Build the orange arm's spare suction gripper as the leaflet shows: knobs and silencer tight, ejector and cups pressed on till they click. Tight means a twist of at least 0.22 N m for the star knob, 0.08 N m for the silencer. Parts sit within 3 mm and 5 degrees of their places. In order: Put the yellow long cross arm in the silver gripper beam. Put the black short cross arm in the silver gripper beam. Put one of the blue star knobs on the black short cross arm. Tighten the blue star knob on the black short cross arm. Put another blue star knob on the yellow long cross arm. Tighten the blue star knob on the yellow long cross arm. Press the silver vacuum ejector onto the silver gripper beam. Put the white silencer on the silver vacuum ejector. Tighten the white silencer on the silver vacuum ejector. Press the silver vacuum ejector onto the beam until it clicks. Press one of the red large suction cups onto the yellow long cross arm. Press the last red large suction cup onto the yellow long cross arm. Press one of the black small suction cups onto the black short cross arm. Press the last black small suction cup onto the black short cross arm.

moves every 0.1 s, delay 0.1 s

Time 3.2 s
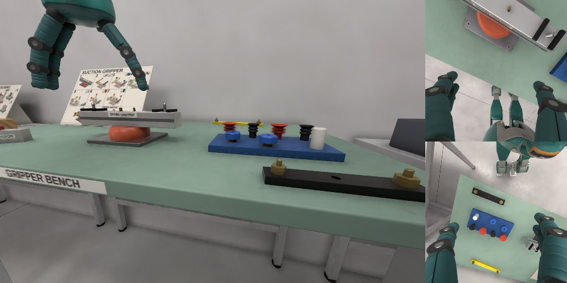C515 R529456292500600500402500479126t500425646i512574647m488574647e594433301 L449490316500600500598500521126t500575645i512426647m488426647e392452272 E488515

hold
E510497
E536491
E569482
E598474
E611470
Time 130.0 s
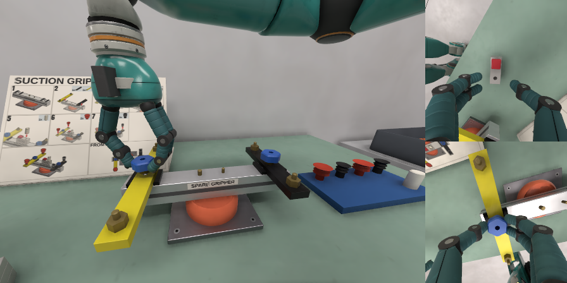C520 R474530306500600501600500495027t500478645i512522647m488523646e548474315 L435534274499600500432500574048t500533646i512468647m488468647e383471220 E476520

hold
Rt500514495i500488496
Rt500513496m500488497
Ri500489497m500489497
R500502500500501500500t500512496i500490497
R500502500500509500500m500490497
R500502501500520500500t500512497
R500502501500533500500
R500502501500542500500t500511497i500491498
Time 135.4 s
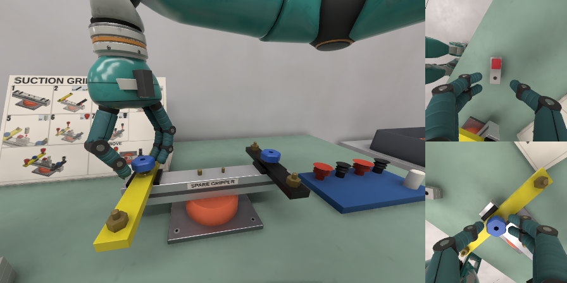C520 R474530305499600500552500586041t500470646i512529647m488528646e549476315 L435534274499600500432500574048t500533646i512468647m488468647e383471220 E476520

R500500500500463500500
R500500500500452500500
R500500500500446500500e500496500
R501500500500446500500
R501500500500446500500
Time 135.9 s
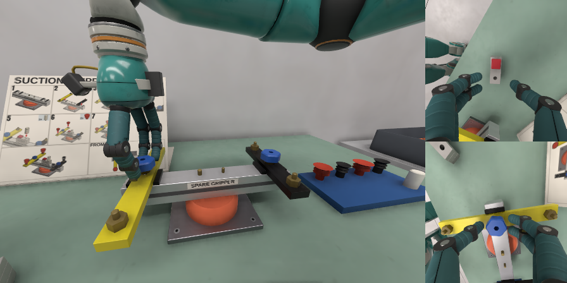C520 R474530305500600500485500599041t500470646i512529647m488528646e549476315 L435534274499600500432500574048t500533646i512468647m488468647e383471220 E476520

R501501500500446500500
R500500501500446500500
R500499501500446500500
R500500500500445500500e500496500
R500500500500445500500
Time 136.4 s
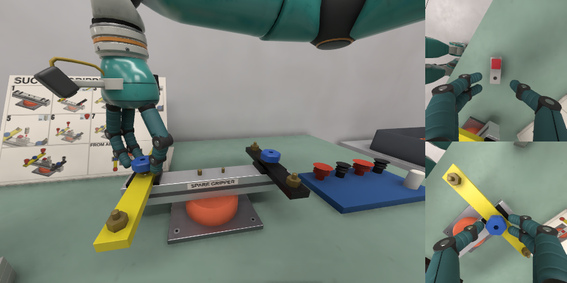C520 R475530306500600499409500541041t500470646i512529647m488528646e549476315 L435534274499600500432500574048t500533646i512468647m488468647e383471220 E476520

R500500501500446500500
R500501501500446500500
R500501500500446500500
R500500500500446500500
R500499500500446500500e500497500
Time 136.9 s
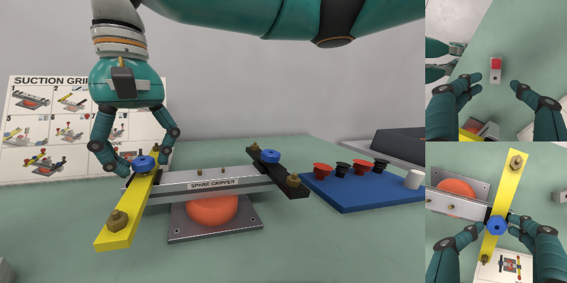C520 R475530306500600500417500444041t500470646i512529647m488528646e549476315 L435534274499600500432500574048t500533646i512468647m488468647e383471220 E476520

R500499501500447500500
R500500501500446500500
R499501500500446500500
R499500499500446500500
R499500500500445500500e500496500
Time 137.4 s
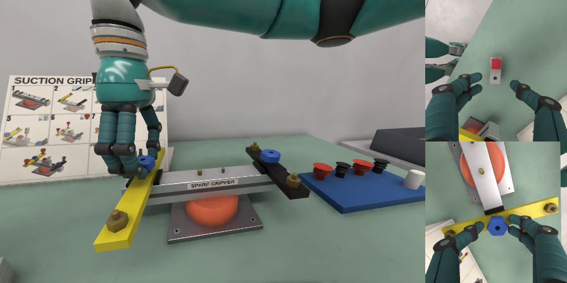C520 R475530306500600500503500400041t500470646i512529647m488528646e548475315 L435534274499600500432500574048t500533646i512468647m488468647e383471220 E476520

R499500500500446500500
R500500500500446500500
R500500500500446500500
R500500500500448500500
R500500500500457500500
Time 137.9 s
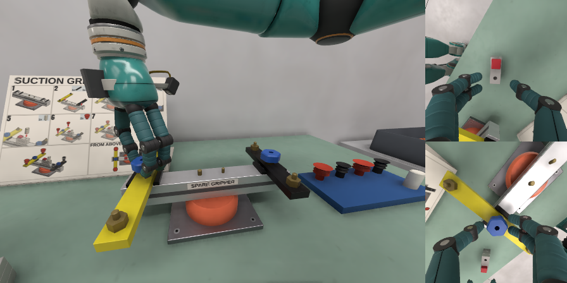C520 R474530306500600500586500449041t500470646i512529647m488528646e548475315 L435534274499600500432500574048t500533646i512468647m488468647e383471220 E476520

R500500500500469500500
R500500500500484500500
R500500500500495500500
hold
hold
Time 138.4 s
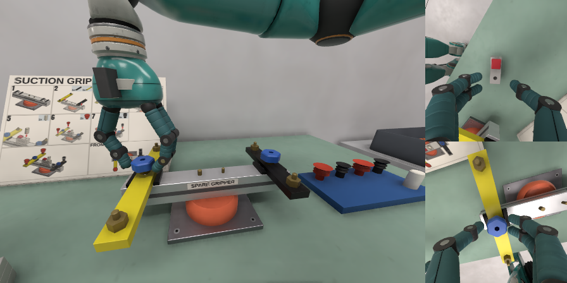C520 R474530306500600500600500495041t500470646i512529647m488528646e548475315 L435534274499600500432500574048t500533646i512468647m488468647e383471220 E476520

Rt500506500i500495500m500496501
hold
Rt500506500i500495500m500496500
Rt500506500i500495500m500494500
Rt500501500i500495500m500494500
Ri500495500m500499500
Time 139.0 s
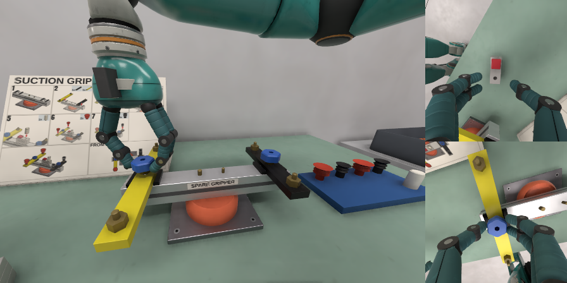C520 R474530306500600500600500495030t500476646i512523647m488524647e548475315 L435534274499600500432500574048t500533646i512468647m488468647e383471220 E476520

Rt500505498i500498499m500497499
Rt500510497i500496498m500495498
Rt500513496i500494498m500493498
hold
Rt500511497m500492498
hold
R500500500500505500500
R500500500500514500500
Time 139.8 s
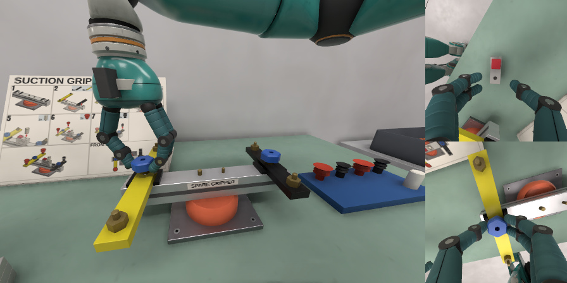C520 R474530306500600500600500494028t500478646i512522646m488523647e548475315 L435534274499600500432500574048t500533646i512468647m488468647e383471220 E476520

R500500500500526500500e501497500
R500500500500538500500
R500500500500544500500t500508498i500495499m500493498
R500500499500546501500
R500500499500547501500t500509497i500494498
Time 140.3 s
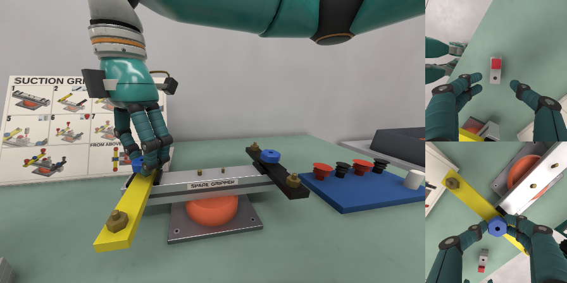C520 R474530306500600500572500431028t500478646i512522647m488524647e548475315 L435534274499600500432500574048t500533646i512468647m488468647e383471220 E476520

R500500499500547500500t500510497i500493498m500491498
R499500499500547500500t500511496i500492498m500491497e499498500
R499500499500546500500t500512496m500490497
R499500500500547500500
R499500500500547500500
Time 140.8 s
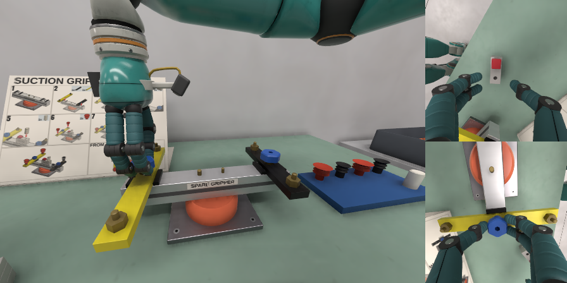C520 R475530306501600500503500400028t500478646i512522647m488523647e549475315 L435534274499600500432500574048t500533646i512468647m488468647e383471220 E476520

R499500500500547500500
R499500500500547500500e500499500
R499500500500547501500
R498500500501548501500
R498500501500547500500
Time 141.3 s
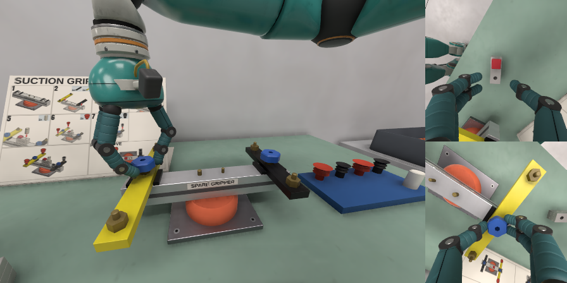C520 R475530306500600499425500434028t500478646i512522647m488523647e549475315 L435534274499600500432500574048t500533646i512468647m488468647e383471220 E476520

R498500501500547500500
R498500501500547500500e499498500
R498501501501547500500
R498501502501548500500
R499500502500547500500
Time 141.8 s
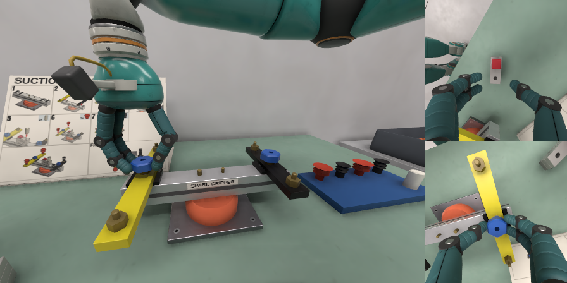C520 R475530305500600500401500515028t500477646i512521646m488523647e549475315 L435534274499600500432500574048t500533646i512468647m488468647e383471220 E476520

R499500502500547500500
R499501502500547500500
R500500502501547500500e501498500
R500500502501547500500
R500500502500547500500
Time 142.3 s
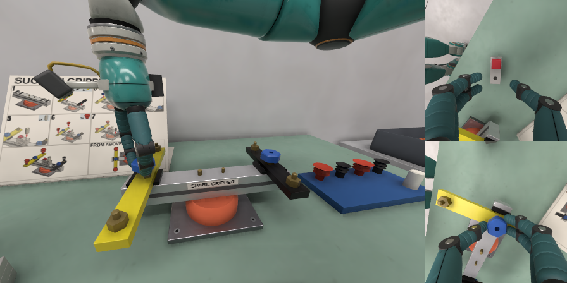C520 R475530305500600500448500585028t500477646i512521647m488523647e549476315 L435534274499600500432500574048t500533646i512468647m488468647e383471220 E476520

R500500502500547500500
R500500502500547500500
R500500502500548500500e500499500
R500500501500542500500
R501500501500532500500
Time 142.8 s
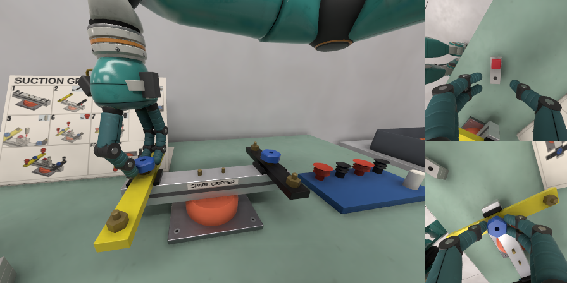C520 R474530305500600500532500595028t500477646i512521647m488523647e548477315 L435534274499600500432500574048t500533646i512468647m488468647e383471220 E476520

R501500501500520500500
R501500501500509500500t500508497i500496498m500494498
Rt500510497i500495498m500493498
Rt500511496i500494498m500492498
Rt500513496m500491498
Rt500506498i500497499m500496499
Rt500499500i500501500m500501500
Rt500498500i500502500m500502500
Rt500497500i500503500m500503500
Rt500497500i500504500m500504500
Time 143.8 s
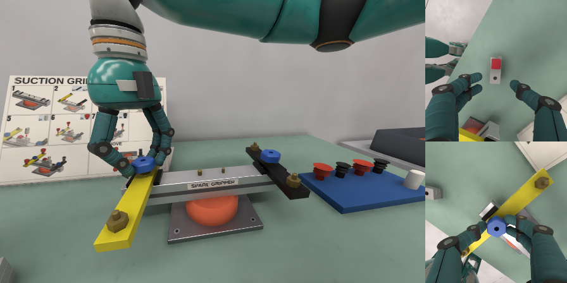C520 R474530306499600500554501584031t500475646i512522646m488524647e549477315 L435534274499600500432500574048t500533646i512468647m488468647e383471220 E476520

Rt500495500i500505500m500504500
hold
Rt500498500
Ri500502500
hold
R500500499500494500500
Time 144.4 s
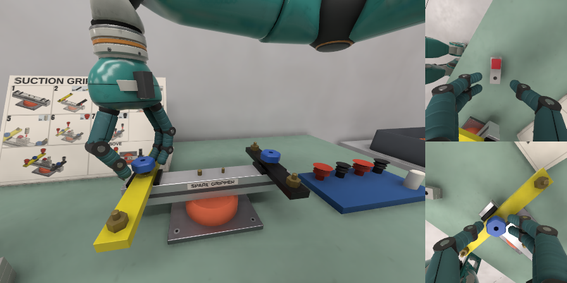C520 R474530306499600500554500584041t500470646i512528646m488529647e549477315 L435534274499600500432500574048t500533646i512468647m488468647e383471220 E476520

R500500499500484500500
R500500500500470500500
R500500500500457500500
R501500500500449500500
R501500500500446500500e500496500
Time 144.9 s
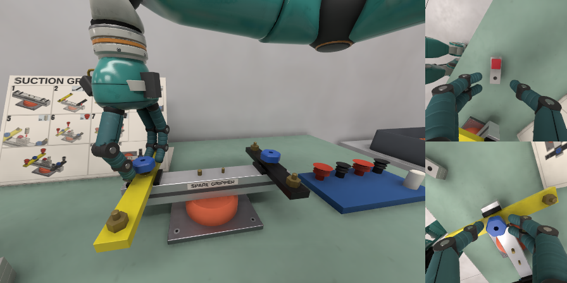C520 R474530305499600500515500599042t500470646i512529646m488529647e549477315 L435534274499600500432500574048t500533646i512468647m488468647e383471220 E476520

R501500500500446500500
R500500500500445500500
R501501500500446500500
R501500501500446500500
R500499501500447500500
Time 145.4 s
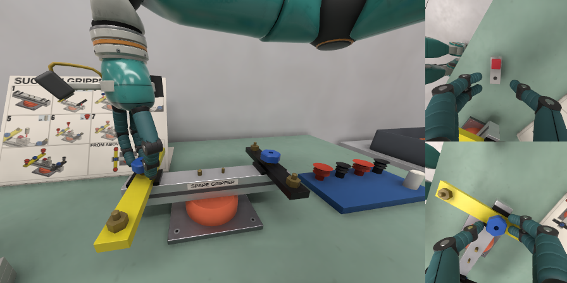C520 R475531305500600499418500557042t500470646i512529646m488529647e549476315 L435534274499600500432500574048t500533646i512468647m488468647e383471220 E476520

R500500500500447500500e500496500
R500500500500446500500
R500500501500445500500
R500501501500446500500
R500500501500446500500
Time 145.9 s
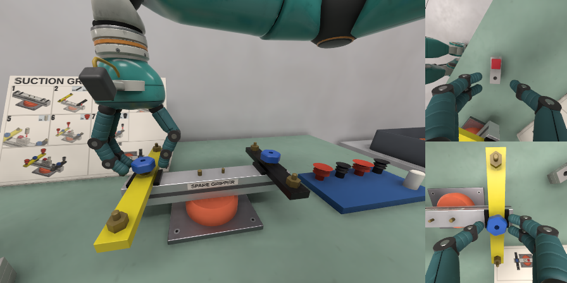C520 R475530306500600500404500471042t500470646i512529646m488529647e549476315 L435534274499600500432500574048t500533646i512468647m488468647e383471220 E476520

R500500500500446500500
R499500500500446500500e500497500
R499500500500446500500
R500500501500446500500
R500500500500446500500
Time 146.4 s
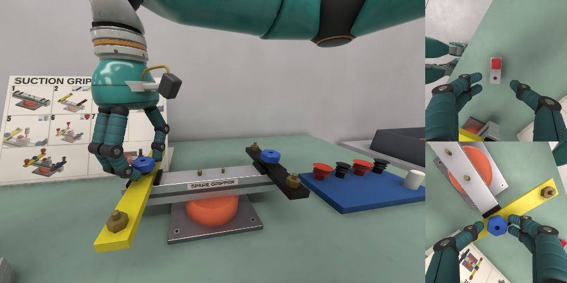C520 R475530306500600500483500401042t500470646i512529646m488529647e549475315 L435534274499600500432500574048t500533646i512468647m488468647e383471220 E476520

R499500500500445500500
R499500500500446500500e499497500
R499500500500446500500
R499500500500446500500
R500500499500446500500
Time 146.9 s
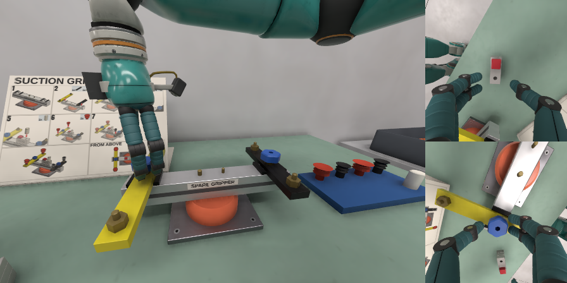C520 R474530306501600500567500426042t500470646i512529646m488529647e548475315 L435534274499600500432500574048t500533646i512468647m488468647e383471220 E476520

R500500499500452500500
R500500500500462500500
R500500500500477500500
R500500500500490500500
hold
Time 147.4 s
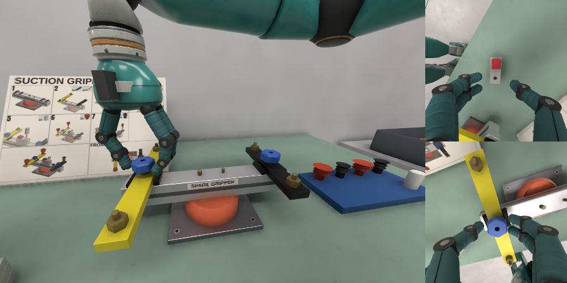C520 R474531306500600500600500495042t500470646i512529646m488529647e548475315 L435534274499600500432500574048t500533646i512468647m488468647e383471220 E476520

hold
Rt500505499i500496500m500496500
Rt500506499m500495500
Rt500506500i500496501m500495500
Rt500505500i500496500m500495500
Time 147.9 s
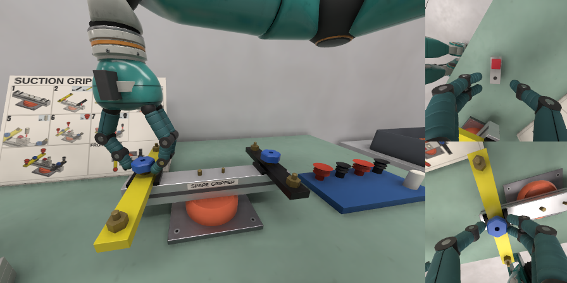C520 R474531306500600500600500495034t500474645i512526646m488525647e548475315 L435534274499600500432500574048t500533646i512468647m488468647e383471220 E476520

Rt500505500i500495500m500495500
Rt500499500i500495500m500499500
Rt500501500i500499500m500498500
Rt500505498i500497499m500495498
Rt500511497i500495498m500492498
Rt500513496i500492497m500490497
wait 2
R500500500500502500500t500510497i500494499m500491498
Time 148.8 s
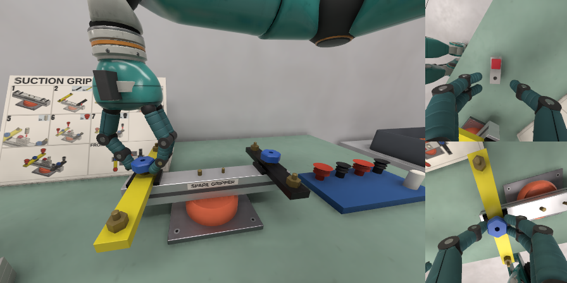C520 R474531306500600500600500495028t500477645i512522646m488523647e548475315 L435534274499600500432500574048t500533646i512468647m488468647e383471220 E476520

R500500500500510500500t500508498i500496499m500493498e501497500
R500499499500520500500
R500499500500532500500
R500500500500541501500
R500500500500546501500
